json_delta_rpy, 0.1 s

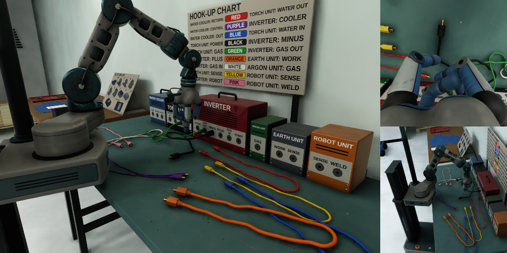R 487 130 116, -7 3 -100, 33 94 1, 25, tips 0 -22 157, -13 0 127, 0 22 158, 24 0 97. Base. Camera 138 -742 391, 37 88 -28, 92 -39 -2

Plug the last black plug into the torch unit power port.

{"arm": {"position": {"x": -6.4, "y": -4.0, "z": 1.0}, "rotation": {"roll": 0.0, "pitch": -0.2, "yaw": 5.3}}}
